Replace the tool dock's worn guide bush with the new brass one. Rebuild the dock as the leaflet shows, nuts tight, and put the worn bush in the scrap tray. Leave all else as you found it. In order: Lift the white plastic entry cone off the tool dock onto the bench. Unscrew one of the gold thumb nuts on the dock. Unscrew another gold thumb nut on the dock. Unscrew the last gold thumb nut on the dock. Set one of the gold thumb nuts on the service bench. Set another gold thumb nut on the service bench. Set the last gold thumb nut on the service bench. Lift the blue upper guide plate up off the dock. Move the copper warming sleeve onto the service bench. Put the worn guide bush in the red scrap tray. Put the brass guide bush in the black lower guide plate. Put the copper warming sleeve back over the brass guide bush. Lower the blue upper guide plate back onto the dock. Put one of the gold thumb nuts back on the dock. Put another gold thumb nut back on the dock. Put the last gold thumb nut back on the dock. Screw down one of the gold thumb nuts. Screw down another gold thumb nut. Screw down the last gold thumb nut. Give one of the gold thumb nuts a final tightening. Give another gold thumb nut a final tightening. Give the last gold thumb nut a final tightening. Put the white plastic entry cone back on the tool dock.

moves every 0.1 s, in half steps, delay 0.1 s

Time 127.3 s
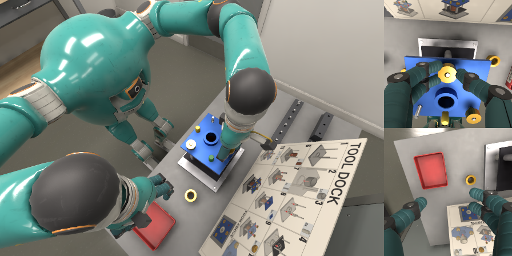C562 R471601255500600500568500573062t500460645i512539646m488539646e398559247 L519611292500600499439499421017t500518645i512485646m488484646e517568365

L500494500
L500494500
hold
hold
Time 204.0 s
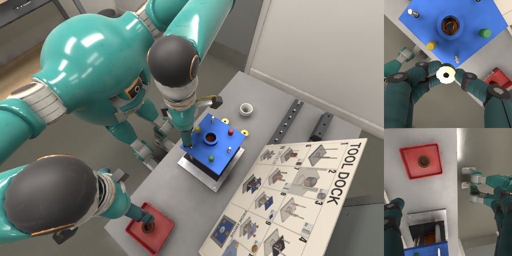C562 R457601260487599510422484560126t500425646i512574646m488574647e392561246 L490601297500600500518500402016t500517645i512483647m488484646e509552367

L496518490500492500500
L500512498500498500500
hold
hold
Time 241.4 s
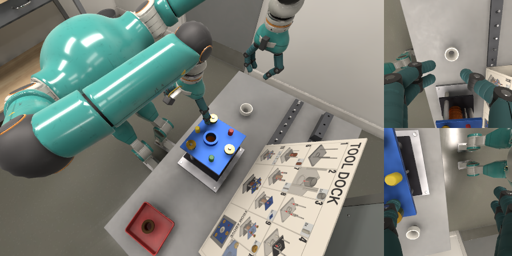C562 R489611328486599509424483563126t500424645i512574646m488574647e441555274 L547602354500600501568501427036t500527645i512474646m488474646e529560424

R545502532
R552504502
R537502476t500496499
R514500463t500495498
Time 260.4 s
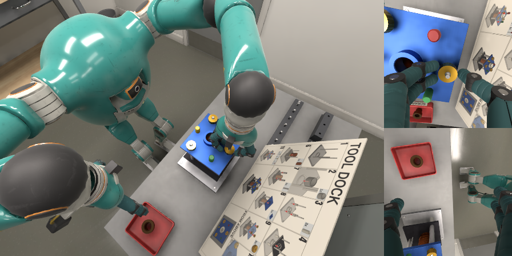C562 R453601264486599510422483560126t500424645i512574646m488574647e389561245 L519612292500600500587500450026t500522645i512480647m488478647e514561366

Lt500501500i500505500m500506500
Li500505500m500505500
Li500499500m500502500
L500500500t500488496i500508497m500508497
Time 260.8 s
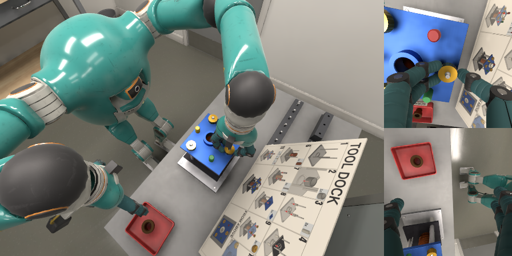C562 R453601264486599510422483560126t500424645i512574646m488574647e389561245 L519612292500600500587500450022t500523645i512484647m488483647e514561366

Lt500476491i500516493m500516493
L500500500500506500500t500468485i500524489m500523489
L500500500500540500500t500471485
L498500500500576500500t500471485i500523489m500524489
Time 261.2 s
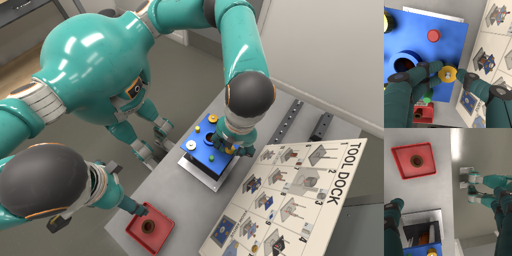C562 R453601264486599510422483560126t500424645i512574646m488574647e389561245 L519612292500600500584500445017t500519645i512485646m488484646e515562366

L498498500500592500500
L498498500500594500500
L498498500500594500500
L498498500500596500500
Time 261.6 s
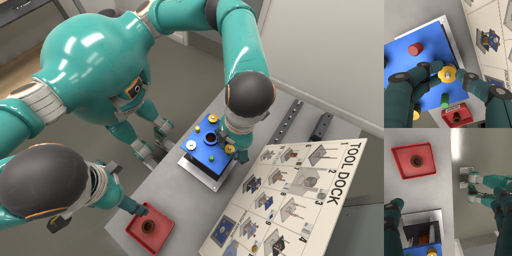C562 R453601264486599511422483560126t500424645i512574646m488574647e389561245 L520612292500600500530500405017t500519644i512486646m488484646e516564366

L498498500500596500500
L498498500500596500500
L498498500500596500500
L498498500500588500500
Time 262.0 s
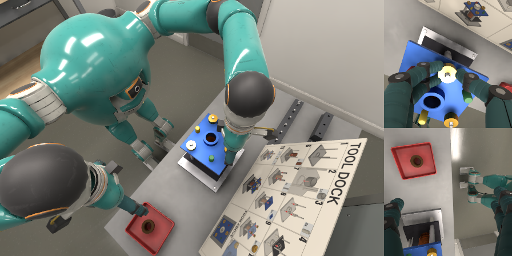C562 R453601264486599510422483560126t500424645i512574646m488574647e389561245 L519612292500600500459500409017t500519645i512485646m488484646e517567366

L500498500500554500500
L500498500500520500500
hold
Li500525488m500521490
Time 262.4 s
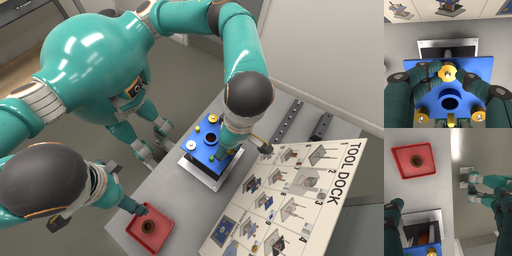C562 R453601264486599510422483560126t500424645i512574646m488574647e389561245 L519612292500600500431500428016t500519644i512484646m488486646e517567366

L502498498500506500500
L502498498500538500500
L502498498500572500500e498498498
L502498498500590500500
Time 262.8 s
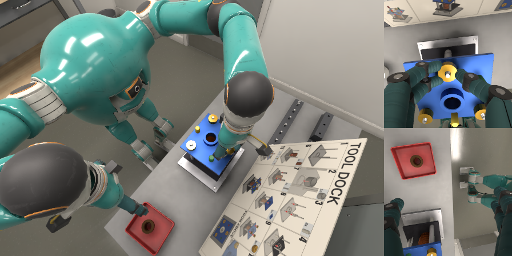C562 R453601264486599510422483560126t500424645i512574646m488574647e389561245 L519612293500600500418500443015t500518644i512483646m488488646e517567366

L502498496500586500500
L502498496498554500500i500527488m500518491
L502498496498520500500
hold
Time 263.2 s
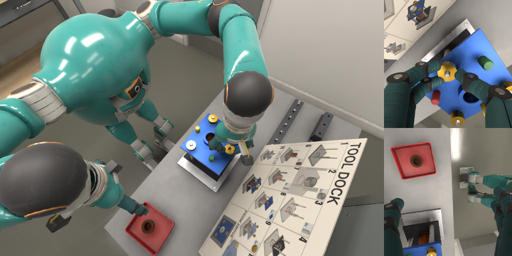C562 R453601264486599510422483560126t500424645i512574646m488574647e389561245 L519612293500600500401500488015t500518644i512483646m488488645e517568366

hold
Lt500485494i500514495m500509496
L502496496t500501500i500501500m500501500
Lt500502500i500499500m500499500
Lt500502500i500498500m500497500
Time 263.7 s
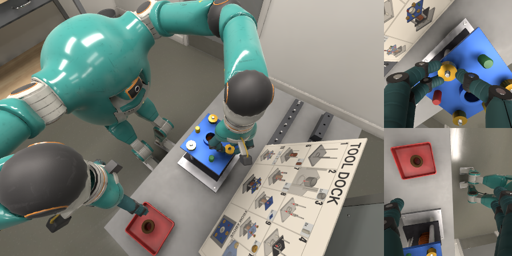C562 R453601264486599510422483560126t500424645i512574646m488574647e389561245 L519612293500600500401500489019t500521645i512482647m488487646e517568366

L500496496t500502500i500496500m500496500
L500494496500498500500t500505500i500493500m500491500
L500488498500482500500t500506500m500490500
L500482500500464500500t500504501m500490500
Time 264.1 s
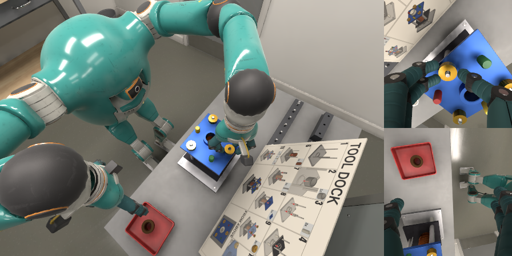C562 R453601264486599510422483560126t500424645i512574646m488574647e389561245 L519610292500600500401500484030t500525645i512477647m488479646e517567365

L500474500500452500500t500501501m500495501
L500470502500442500500m500499501
L496476510500434500500m500501500
L493484520500432500500
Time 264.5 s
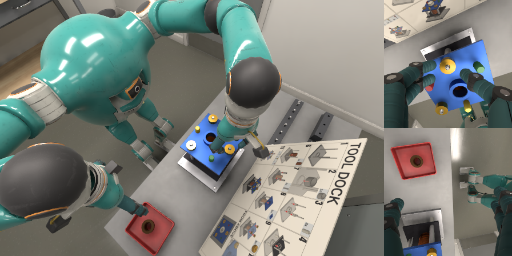C562 R453601264486599511422483560126t500424645i512574646m488574647e389561245 L519605293500600500417500444035t500526646i512475647m488474647e515564366

L487490531500432500500
L486496539500428500500
L482500545500420500500e520478549
L480500549500412500500
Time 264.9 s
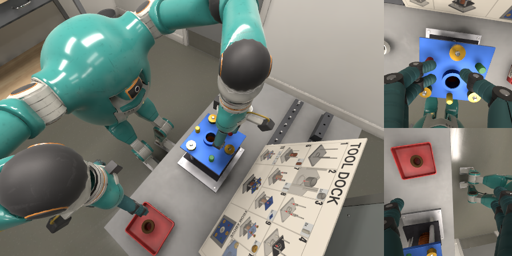C562 R453601264486599511422483560126t500424645i512574646m488574647e389561245 L516604301500600500459500409034t500526646i512475647m488475647e519560374

L478500553500408500500
L478502551500410500500
L482500545500420502500
L484500539500428502500e504480538
